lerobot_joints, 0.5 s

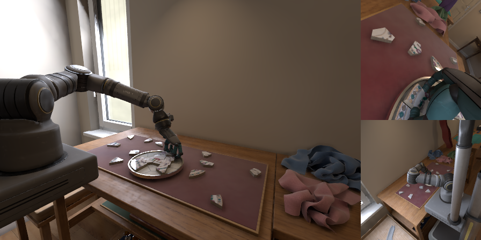R joints -40 75 -74 109 55 49 55, 420 -200 810, 5 11 -99, -29 -95 -12, 19, tips 14 18 90, 14 60 92, 5 37 53. Torso joints 527. Base. Camera -101 -534 1096, 85 49 -22, 50 -87 1
{"j1.pos": -39.6, "j2.pos": 75.0, "j3.pos": -74.1, "j4.pos": 108.8, "j5.pos": 54.9, "j6.pos": 49.5, "j7.pos": 55.0, "grip.pos": 23, "thumb_x.pos": 13.6, "thumb_y.pos": 17.6, "thumb_z.pos": 90.3, "index_x.pos": 14.2, "index_y.pos": 60.4, "index_z.pos": 91.7, "middle_x.pos": 5.4, "middle_y.pos": 37.5, "middle_z.pos": 53.2, "t1.pos": 526.6, "forward.pos": 0.0, "left.pos": 0.0, "turn_left.pos": 0.0}

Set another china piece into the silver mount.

{"j1.pos": -36.9, "j2.pos": 71.8, "j3.pos": -73.0, "j4.pos": 108.9, "j5.pos": 56.3, "j6.pos": 49.6, "j7.pos": 51.5, "grip.pos": 30, "thumb_x.pos": 12.7, "thumb_y.pos": 13.3, "thumb_z.pos": 90.7, "index_x.pos": 14.0, "index_y.pos": 63.4, "index_z.pos": 91.2, "middle_x.pos": 5.4, "middle_y.pos": 37.5, "middle_z.pos": 54.2, "t1.pos": 526.4, "forward.pos": 0.0, "left.pos": 0.0, "turn_left.pos": 0.0}
